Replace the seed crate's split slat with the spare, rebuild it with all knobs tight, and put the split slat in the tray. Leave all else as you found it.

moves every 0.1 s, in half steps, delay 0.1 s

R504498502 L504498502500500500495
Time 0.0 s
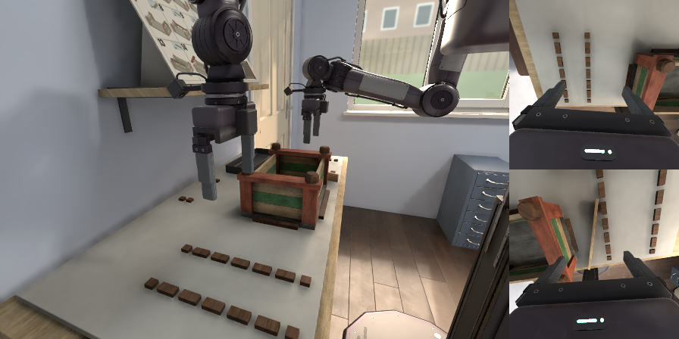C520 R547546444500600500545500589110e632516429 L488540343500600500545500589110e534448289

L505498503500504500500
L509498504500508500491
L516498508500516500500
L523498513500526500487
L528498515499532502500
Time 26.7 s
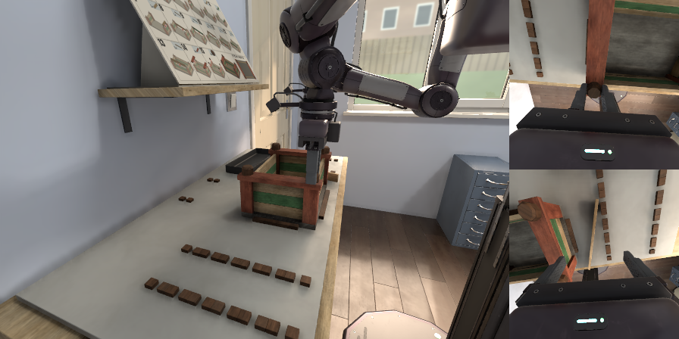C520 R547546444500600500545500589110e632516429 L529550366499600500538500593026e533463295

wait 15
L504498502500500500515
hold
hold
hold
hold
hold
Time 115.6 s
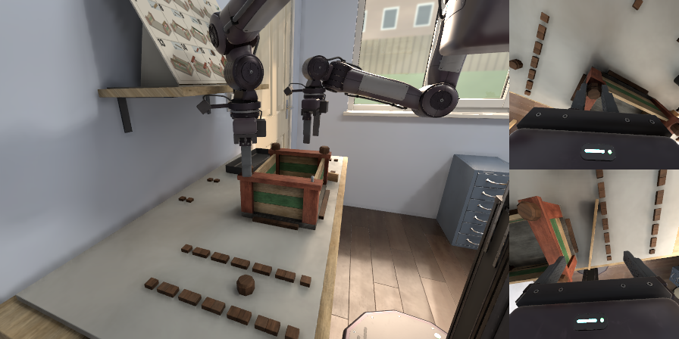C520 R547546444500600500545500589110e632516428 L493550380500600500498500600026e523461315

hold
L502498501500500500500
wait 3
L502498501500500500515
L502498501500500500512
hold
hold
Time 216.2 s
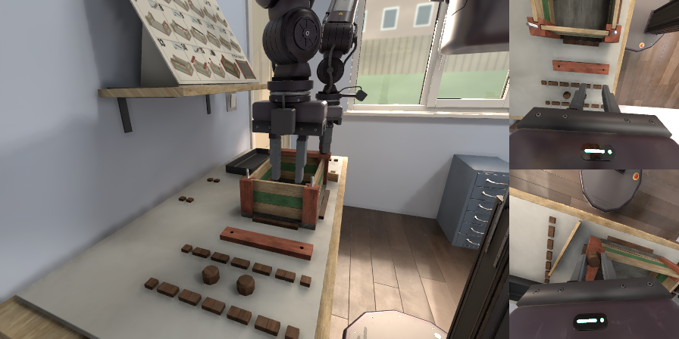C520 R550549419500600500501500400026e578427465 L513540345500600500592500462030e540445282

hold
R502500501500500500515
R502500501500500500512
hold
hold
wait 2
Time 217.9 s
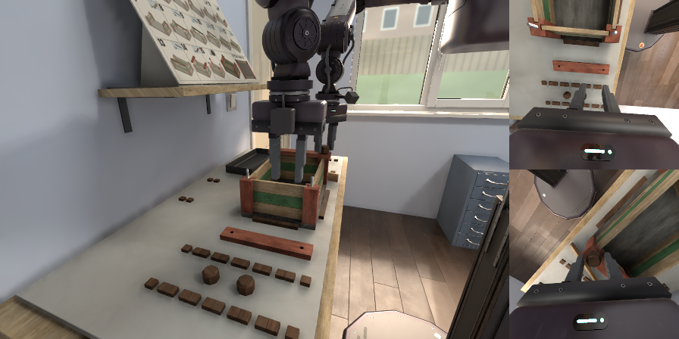C520 R550549419500600500408500462038e580438473 L513540346500600500592500462030e540445282

R504500502500602500500e507532510
R504500502500602500500e507532508
R502498501500602500500e506532505
R502498501500602500500e506530505
R504498500500602500500e506530505
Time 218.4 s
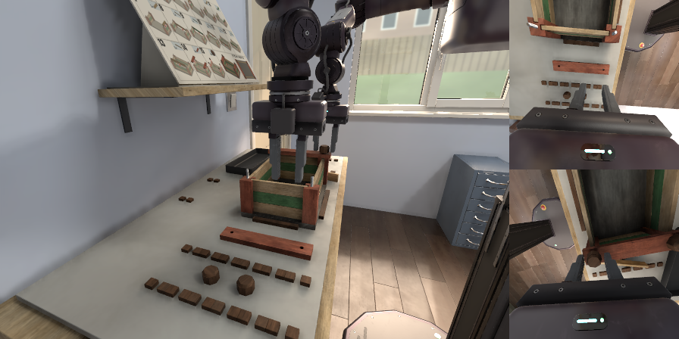C520 R550549419500600500417500556038e583447477 L513540346500600500592500462030e540445282

R504500500500602500500e508530506
R504500500500592500500e505526503
R504498502500572500500
R504498502500546500500
R502498501500520500500
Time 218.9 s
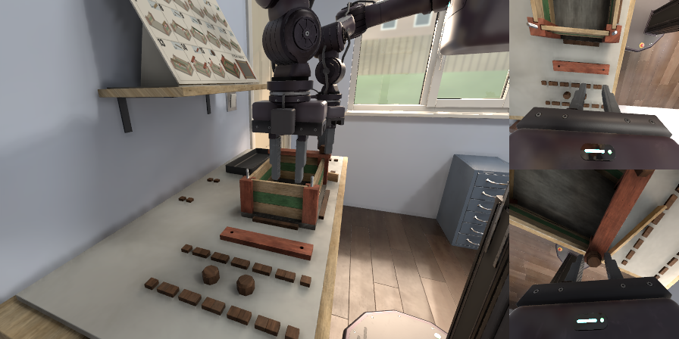C520 R550549419500600500490500599038e585454478 L513540345500600500592500462030e540445282

R503500499500506500500
hold
hold
R504498502500498500462
hold
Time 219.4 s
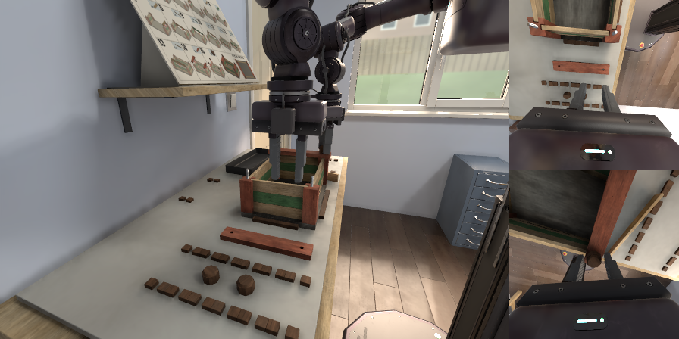C520 R550549419500600500499500600038e585455478 L513540345500600500592500462030e540445282

hold
hold
hold
hold
R504500500499498502500
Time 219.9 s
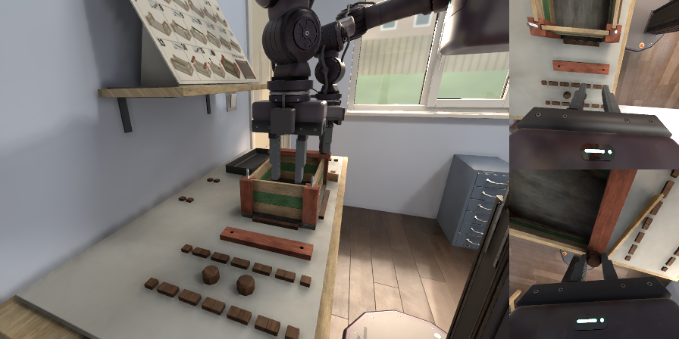C520 R550549419501600500499500600026e585455478 L513540345500600500592500462030e540445282

R504500500499480502500
R504500500500458500500
R503500499500430500500
R502500501500408500500e489472491
R502500501500398500500e489466491
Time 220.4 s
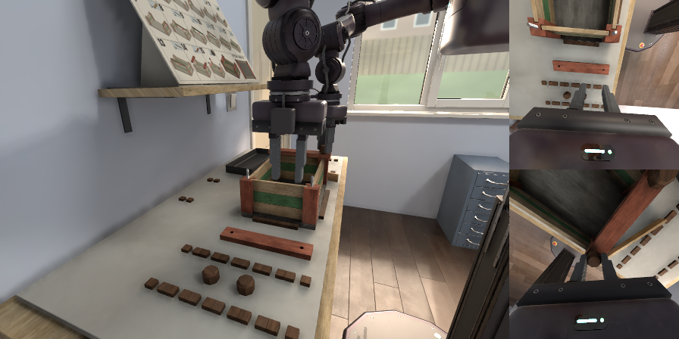C520 R550549419500600500459500591026e584453478 L513540346500600500592500462030e540445282

R502500501500396500500e490470489
R503500499500396500500e490472489
R504500500500396500500e491470487
R504500500500396500500e489470486
R502500501500394500500e490470484
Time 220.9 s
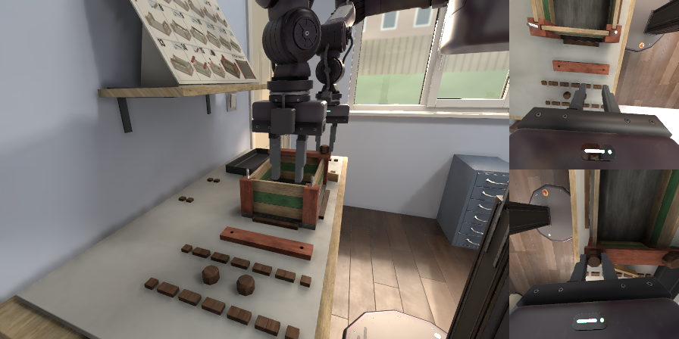C520 R550549419500600500401500515026e582444476 L513540346500600500592500462030e540445282

R504500500500396500500e491470485
R504498500500398500500e491470485
R504498500500414500500e493476486
R503498499500438500500e494482489
R504498500500466500500e497490492
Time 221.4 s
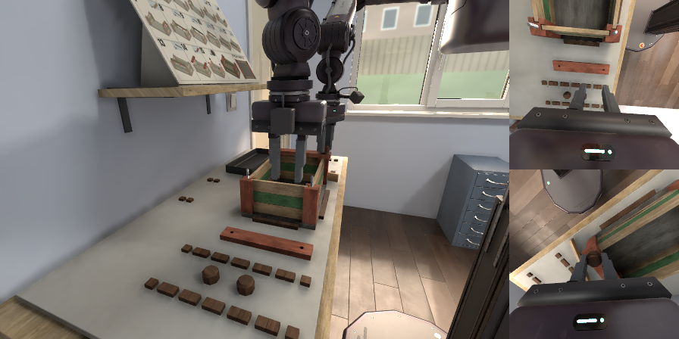C520 R550549419500600500426500432026e579436471 L513540346500600500592500462030e540445282

Re499496497
hold
hold
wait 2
R502496501
R504494502
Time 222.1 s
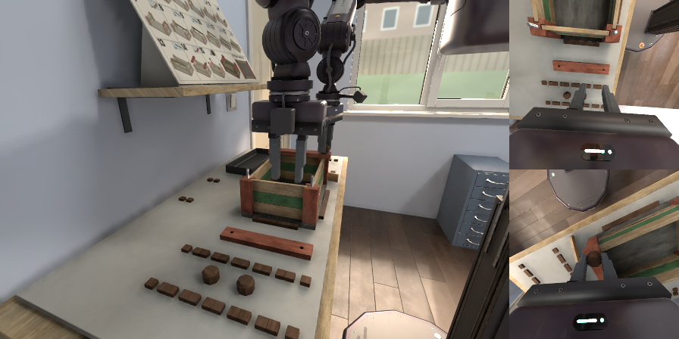C520 R550549419500600500433500426026e579434471 L513540346500600500592500462030e540445282

R504494502
R502494501
R502494501
R504494502
R504494502
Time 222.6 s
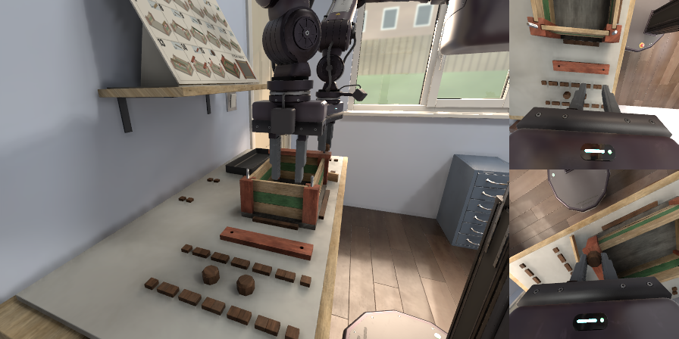C520 R550548419500600500433500426026e579434471 L513540345500600500592500462030e540445282

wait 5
R504500502
hold
hold
R504494502
R504490502
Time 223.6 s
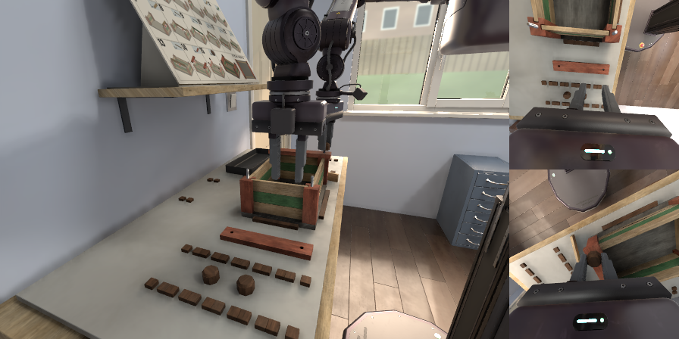C520 R551547419500600500433500426026e580433471 L513540346500600500592500462030e540445282

R504484506500504500500
R504482511500508500500
R508486521500516500500
R510492531500526500500
R511498538500532500500
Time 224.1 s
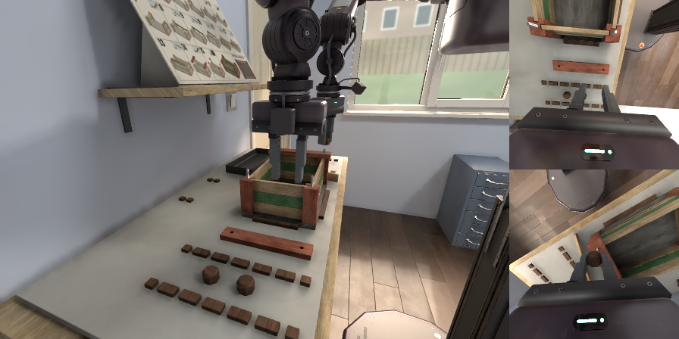C520 R551543422500600500426500432026e581431474 L513540345500600500592500462030e540445282

R514502542500534500500
R515504544500534500500
R515504544500534500500e523502531
R514504542500534500500e522502528
R512506541500534500500e524506529
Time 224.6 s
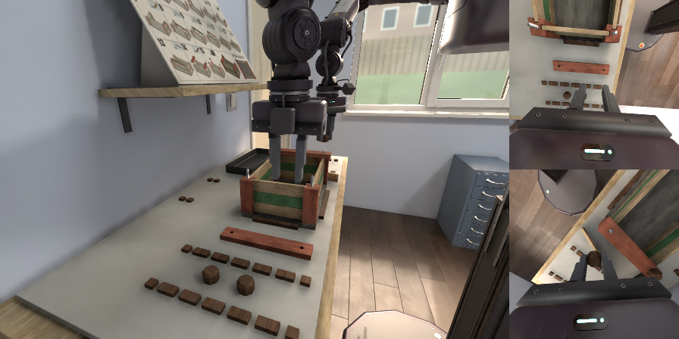C520 R554544434500600500408500460026e588433483 L513540346500600500592500462030e540445282

R514514542500534500500e523512526
R514520542500536500500
R511526543500536500500
R511530543502534501500
R509530542501534503500
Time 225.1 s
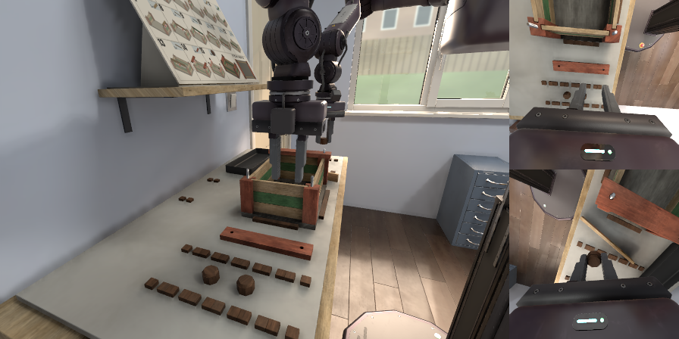C520 R557550445501600500400501493026e595436491 L513540346500600500592500462030e540445282

R509528542499534502500e527532523
R509528544500534500500e531538523
R509530544500534500500
R510534540500532500500
R511536534500528500500
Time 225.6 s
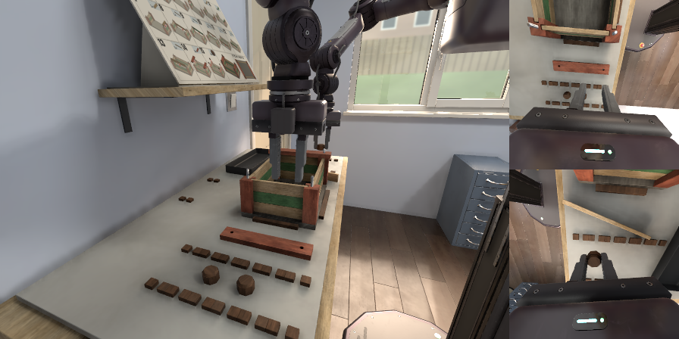C520 R559558457500600500403500525026e602444497 L513540346500600500592500462030e540445282

R508542521500520500500
R506546511501510503500
R505550504
R504548502
R502536501500500500500e497534492
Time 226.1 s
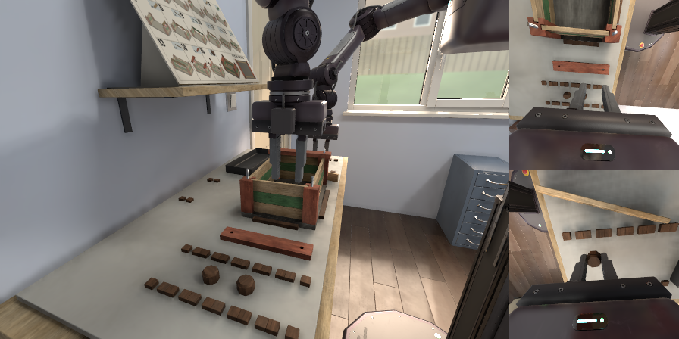C520 R560571461500600500407500537026e604452497 L513540346500600500592500462030e540445282

R502520501e502528496
R504508500
hold
hold
hold
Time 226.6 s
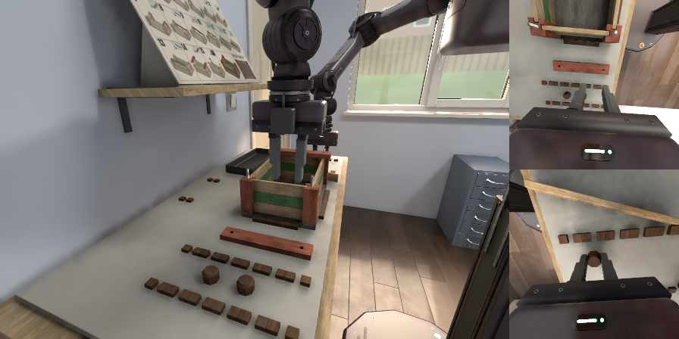C520 R560575461500600500407500537026e604457496 L513540346500600500592500462030e540445282

R502500501
R502502501
R502504501
hold
R504502502
R504502502
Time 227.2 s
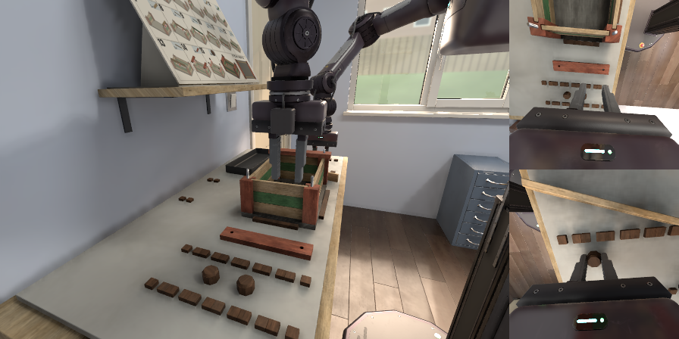C520 R560576461500600500407500537026e604458496 L513540346500600500592500462030e540445282

R502504501
R503504499
R503504499
R502504501
R502498501
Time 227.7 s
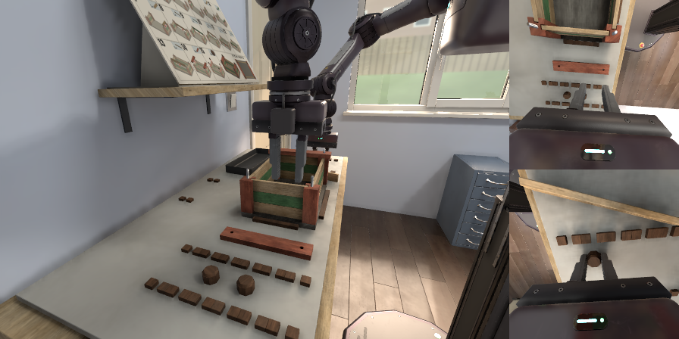C520 R560577461500600500407500537026e604459496 L513540346500600500592500462030e540445282

hold
hold
R504500502
hold
hold
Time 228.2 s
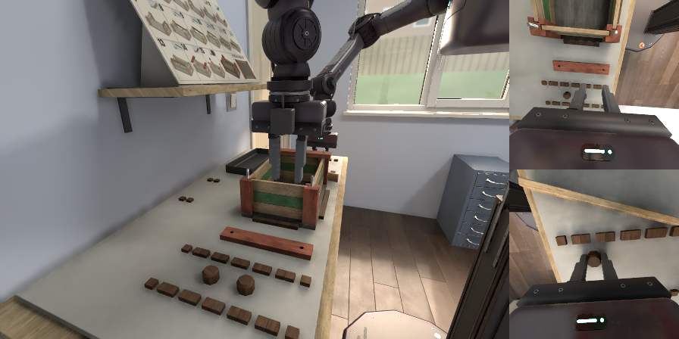C520 R560577461500600500407500537026e604459496 L513540346500600500592500462030e540445282

R502498501500500500516
R502498501
hold
hold
hold
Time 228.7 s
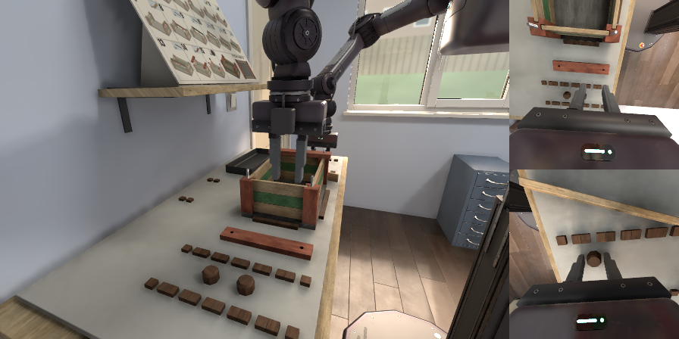C520 R560577461500600500407500537042e604459496 L513540346500600500592500462030e540445282

hold
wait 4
R502490501
R502478501
R502464501
R501454498500502500500
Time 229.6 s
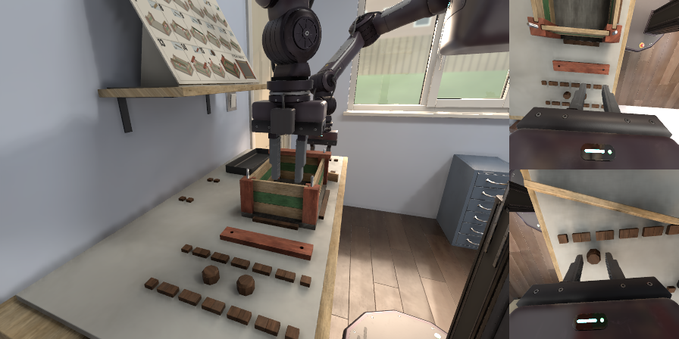C520 R560574461500600501407500537042e604457496 L513540346500600500592500462030e540445282

R497454497500508500500
R493458497500514500500
R487466494498524499500
R482472492500530500500
R482476492500534500500
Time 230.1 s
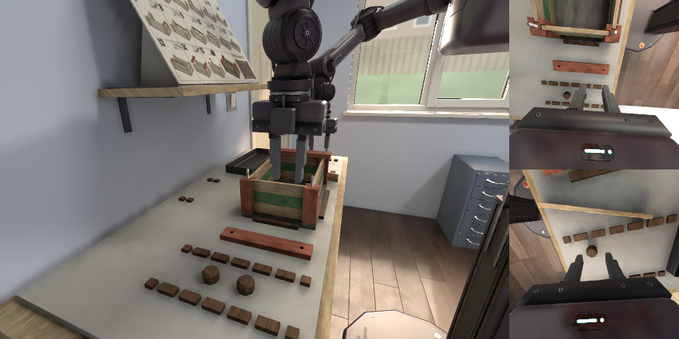C520 R557563460500600500414500550042e606453498 L513540346500600500592500462030e540445282

R482478492500536500500e486496491
R483478490500536500500e484494491
R480476491500534500500
R480476491500534500500
R481478489500536500500
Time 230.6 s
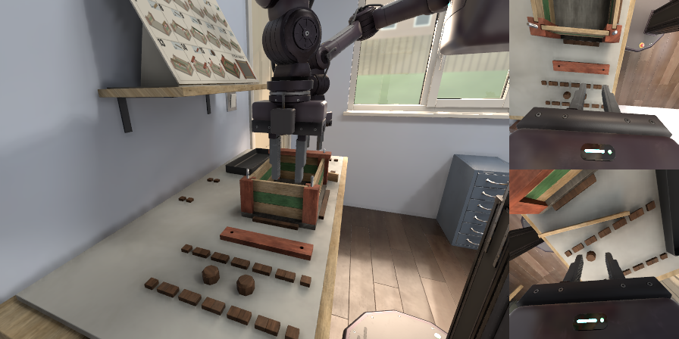C520 R551557457500600500435500576042e603452496 L513540346500600500592500462030e540445282

R482478492500536500500
R482478492500536500500
R482478492500534500500
R484478491500534500500
R482476492500536500500
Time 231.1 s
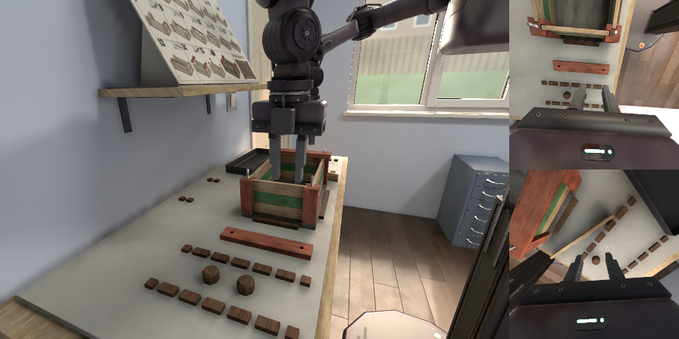C520 R545551454501600500464500593042e600452494 L513540346500600500592500462030e540445282

R481478489499536502500
R481478489499534502500e482494487
R480480491500534500500e479492484
R477484487500536500500e474490479
R473488481500536500500e469488472
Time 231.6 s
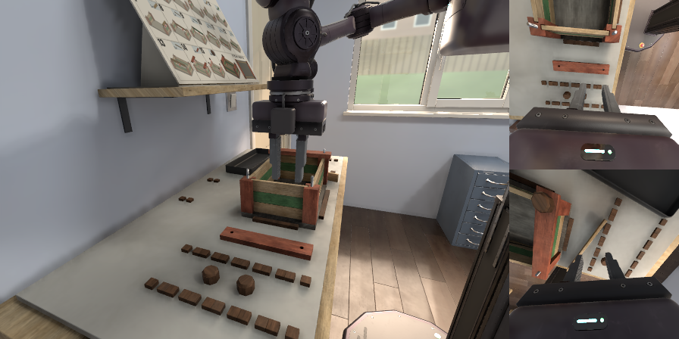C520 R539545451500600500498500600042e596451491 L513540346500600500592500462030e540446281

R470492475500534500500e465496466
R469496472500534500500e468504465
R469500472500536500500
R467500472499536502500
R469500472502534501500
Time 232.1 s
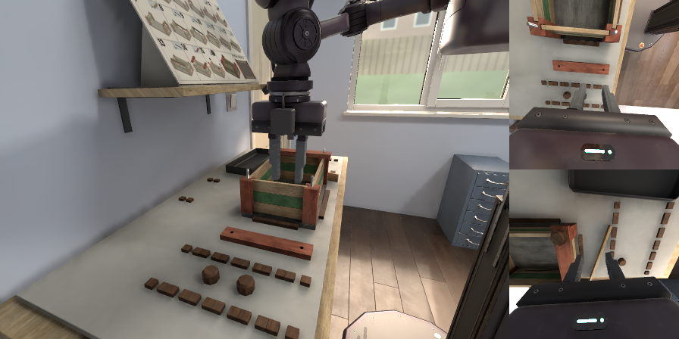C520 R529544444501600500532500595042e588451483 L513540345500600500592500462030e540445282

R469498472502534501500
R466496469499536502500
R467498472499534502500
R470500475500530500500
R477504478500526500500
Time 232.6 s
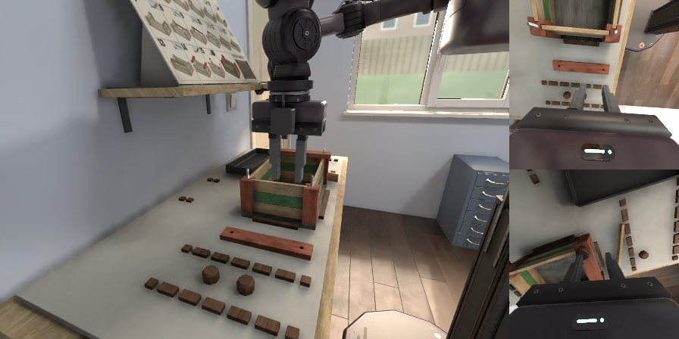C520 R519544436500600500561500579042e581454473 L513540345500600500592500462030e540445282

R487510485499518502500
R494516495499510502500
R500518500
R504516502
R504512500
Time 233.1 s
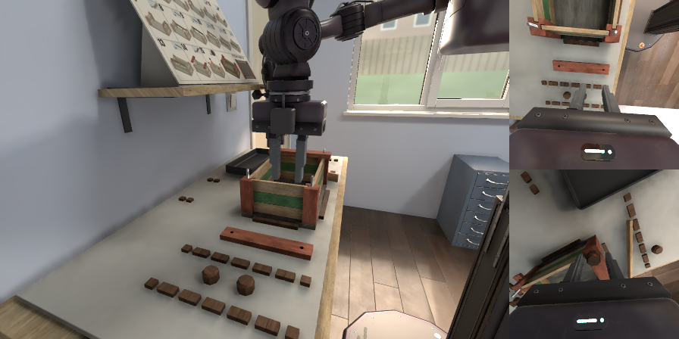C520 R516548433500600500570500571042e578457466 L513540346500600500592500462030e540445282

R503508499
R503504499
hold
hold
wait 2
R504498502500500500460
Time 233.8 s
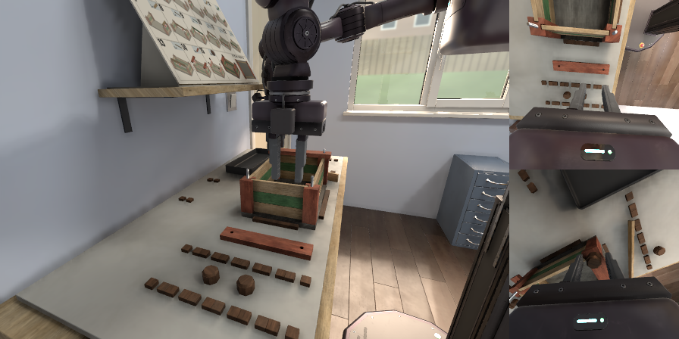C520 R516550433500600500570500571042e578458466 L513540345500600500592500462030e540445282

R504498502500500500460
R504498502500500500460
hold
R504498500500500500465
hold
R504498500500488500500
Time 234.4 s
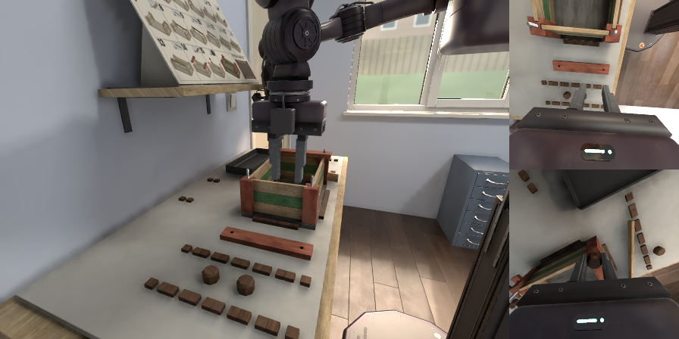C520 R515550433500600500570500571026e578458465 L513540346500600500592500462030e540445282

R504498502500468500500
R504498502500442500500e492482490
R504498500500416500500e490474489
R504498500500400500500
R505498503500396500500
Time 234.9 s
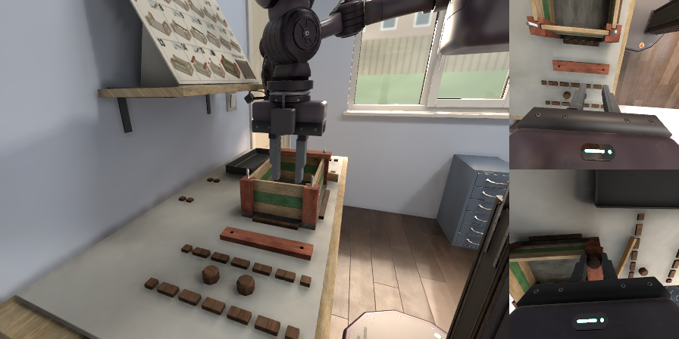C520 R515550433500600500526500597026e577454465 L513540345500600500592500462030e540445282

R505498503500398500500
R505498503500398500500e493474486
R505498504500398500500e492472483
R505498504500398500500e492474483
R502498505499398502500e491474487
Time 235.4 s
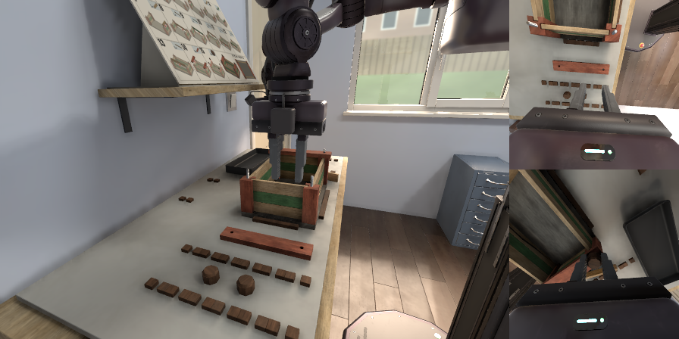C520 R516550433500600500434500575026e575447463 L513540345500600500592500462030e540445282

R502498505500398500500e490474482
R502498505500410500500 Le497500503
R502498505500430500500e496496489
R502498505500456500500e497506497
R502498505500482500500e498508495
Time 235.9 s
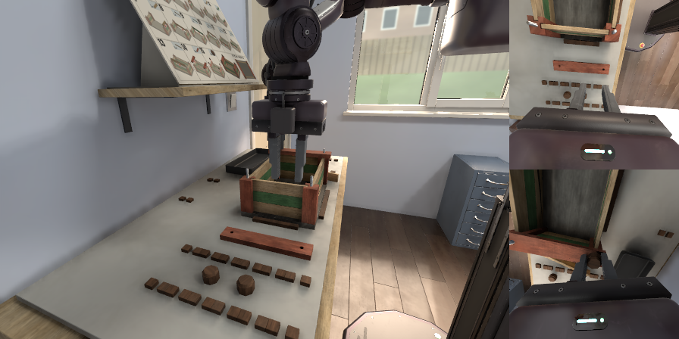C520 R516550433500600500400500503026e574441461 L513540345500600500592500462030e540445282

hold
hold
hold
R504498502500500500500
hold
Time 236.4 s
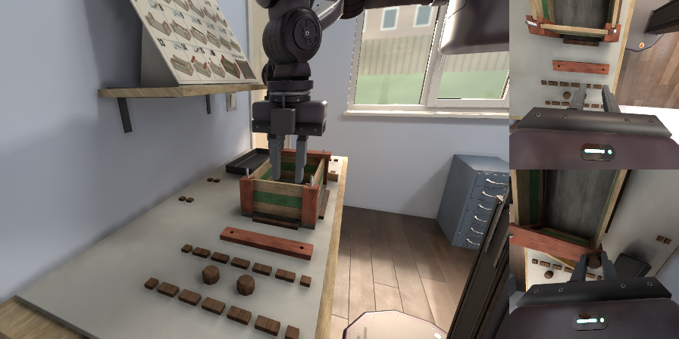C520 R516550433500600500400500499026e574441461 L513540345500600500592500462030e540445282

hold
hold
R504498500500500500500
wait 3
R504498502500500500514
R504498502500500500512
hold
hold
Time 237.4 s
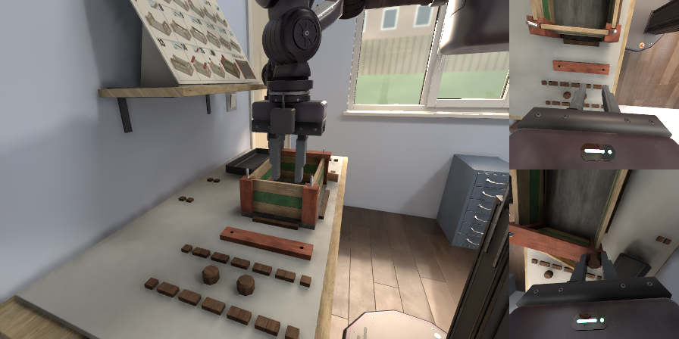C520 R516550433500600500400500498026e574441461 L513540346500600500592500462030e540445282

hold
hold
R504498500500506500500
R504498502500526500500
R501500503500548500500
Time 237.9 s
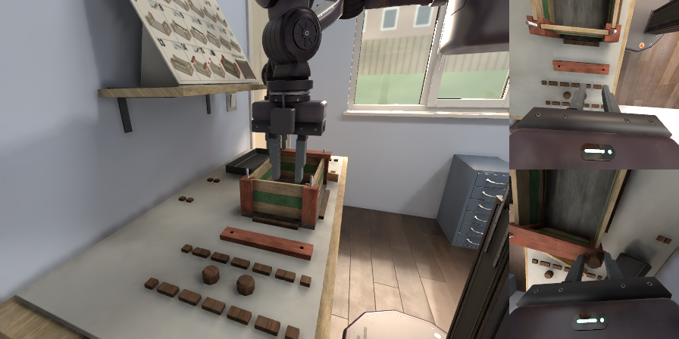C520 R516550433500600500400500500038e574441461 L513540346500600500592500462030e540445282

R503500503500574500500
R504498502499594502500
R504498502500602500500
R504498502500602500500e502526496
R504500502500602500500e502522496
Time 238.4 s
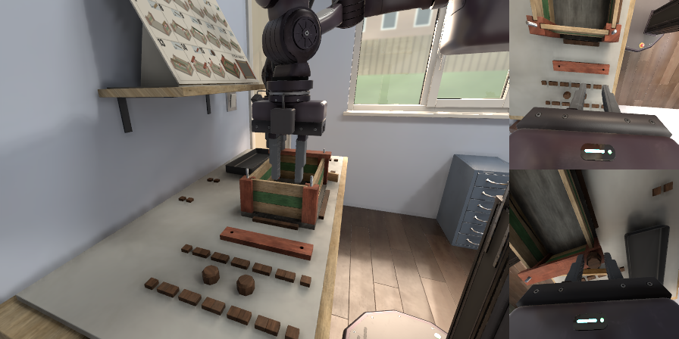C520 R515550433500600500425500567038e576448464 L513540346500600500592500462030e540445282

R504500502500602500500e502526496
R504500500500602500500e503528497
R504498500500602500500e503526497
R504498502500602500500e502526496
R504498502500598500500e503524495
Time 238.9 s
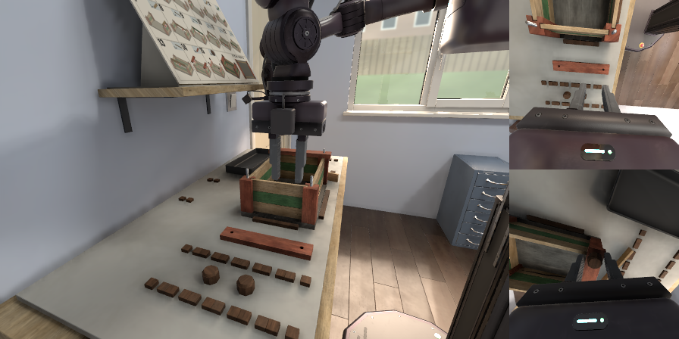C520 R515550433500600500513500599038e577455465 L513540345500600500592500462030e540444282

R504498502500580500500e501516494
R504498500500556500500
R504498500500528500500
hold
hold
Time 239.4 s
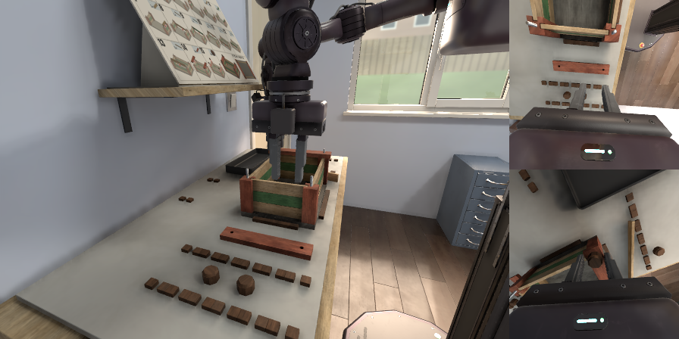C520 R515550433500600500570500571038e578459465 L513540346500600500592500462030e540445282

R504498500500500500462
hold
hold
hold
hold
hold
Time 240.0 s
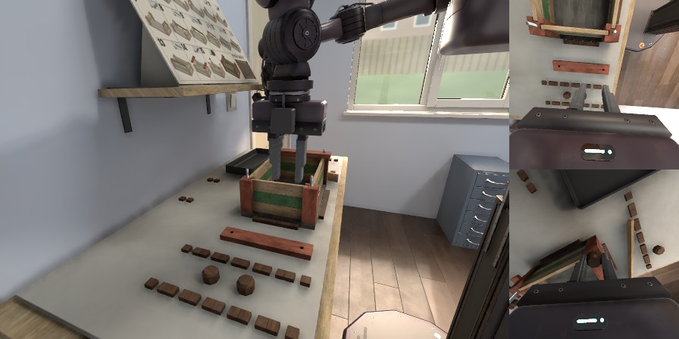C520 R516550433501600500570499571026e578459465 L513540346500600500592500462030e540445282

R503498499499494502500
R503498499499476502500
R503498499499452502500
R503498499499426502500
R503498499499406502500
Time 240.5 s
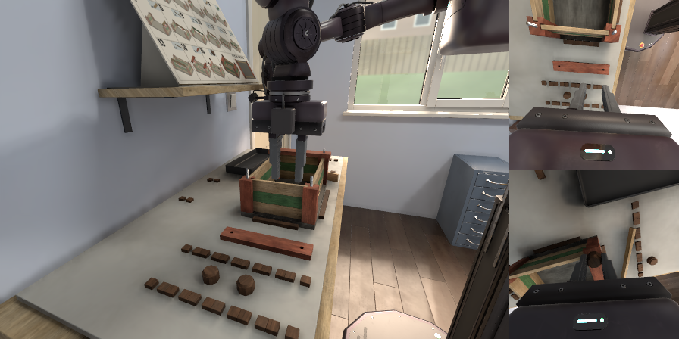C520 R516550433501600500549499587026e578458465 L513540346500600500592500462030e540445282

R503498499499398502500e492476490
R503498499500398500500e491472487
R503498499500398500500e492476490
R503498499500396500500e492478490
R503498499500398500500e492478488
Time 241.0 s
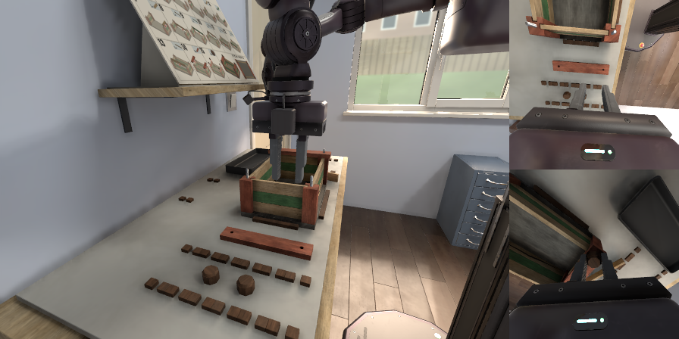C520 R516550433500600501456500590026e576451464 L513540346500600500592500462030e540445282

R503498499500398500500e492474483
R503498499500398500500e492476483
R503498499500402500500e492476483
R503498499500420500500e492480483
R503498499500444500500
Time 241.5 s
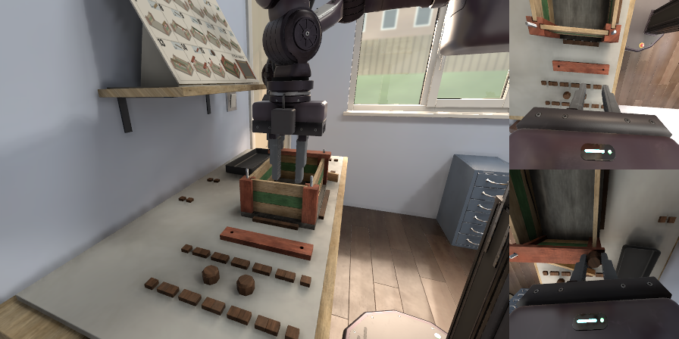C520 R516550433500600500402500518026e575444462 L513540346500600500592500462030e540445282

R503498499500472500500
hold
hold
R503498499500500500515
R503498499500500500512
hold
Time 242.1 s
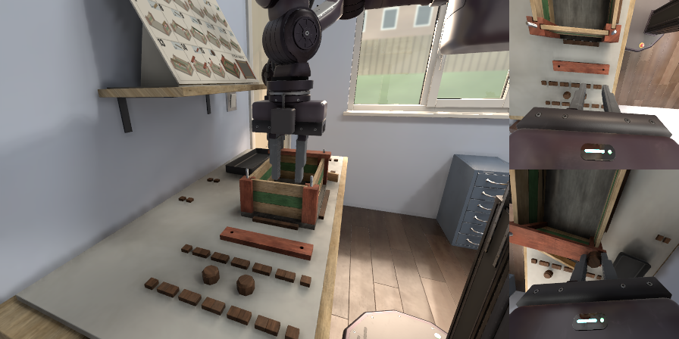C520 R516550433500600500400500498026e574442461 L513540346500600500592500462030e540445282

hold
hold
hold
R504498502500506500500
R504498502500526500500
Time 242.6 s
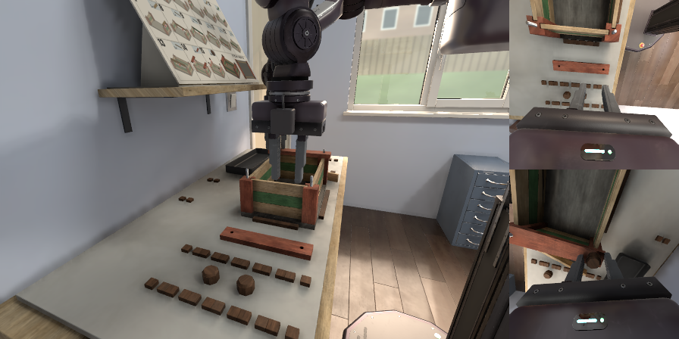C520 R515550433500600500400500499038e574442461 L513540345500600500592500462030e540445282

R504498502500548500500
R505500503500574500500
R504500502500594500500
R504500502500602500500e504528502
R504498502500602500500e503524499
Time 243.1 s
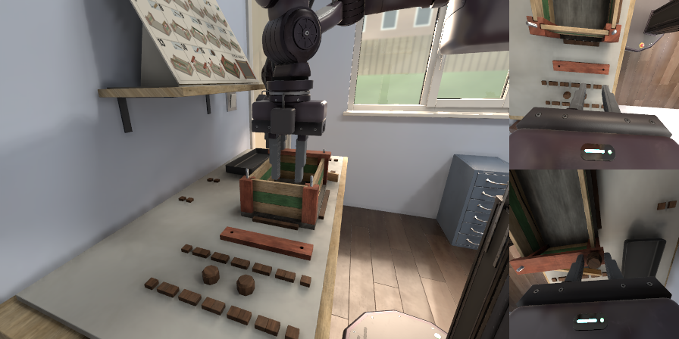C520 R515550433500600500414500551038e575447463 L513540345500600500592500462030e540445282

R504496500500602500500e504526500
R506498501500602500500e504528500
R505500503500602500500e503528499
R502498501500602500500e504526495
R502498501500602500500e503524495
